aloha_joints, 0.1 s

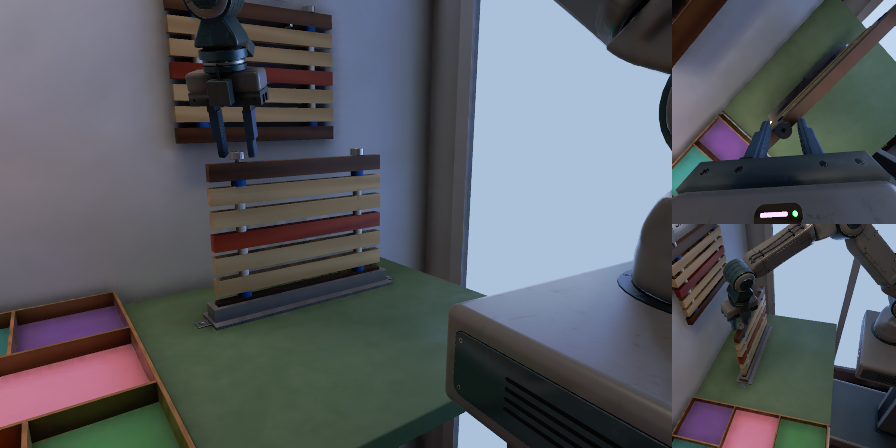R joints -7 42 40 78 -43 68 -91, 614 270 283, 21 -14 -97, -56 -83 0, 38. Torso joints 579. Base. Camera -103 461 315, 87 -45 -21, -46 -89 -1
[-0.121, 0.737, 0.696, 1.365, -0.755, 1.194, -1.591, 0.34, 0.579, 0.000, 0.000, 0.000]

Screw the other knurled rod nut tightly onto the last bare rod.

[-0.062, 0.787, 0.753, 1.294, -0.644, 1.246, -1.688, 0.34, 0.579, 0.000, 0.000, 0.000]
